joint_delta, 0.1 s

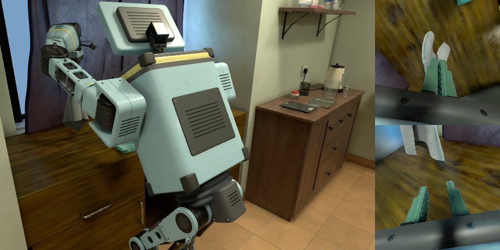R joints 95 46 -85 128 14 -41 62, 509 -34 905, 64 67 -38, 72 -69 0, 30. L joints 141 11 -90 54 109 -105 -84, 600 91 1101, -5 -5 -100, -77 64 0, 2. Torso joints 366. Base. Camera -728 745 1399, 64 -69 -36, -72 -69 4

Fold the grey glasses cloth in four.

R501501499499502503498500 L500502503508495498481501 B500500500
